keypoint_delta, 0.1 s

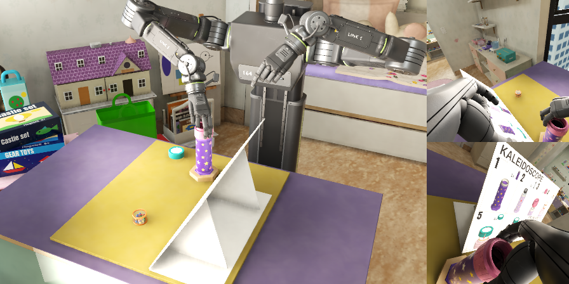R -28 688 1218, -1 100 3, 28 3 -96, 67, tips 13 -1 104, 20 79 105, 5 78 105, -8 34 55, -18 33 49. L 131 481 1135, -41 87 29, 57 -1 82, 38, tips 12 -5 104, 13 -74 105, 5 -37 62, -9 -34 55, -19 -33 49. Base. Camera 868, 0 52 86, 100 0 0

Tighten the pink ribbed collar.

R498498498467503469536499521t500501500i500500500m500500500r500500501l500500501 L500500500504500503498501495t500501500i500500500m500500500r500500500l500500500 B500500500
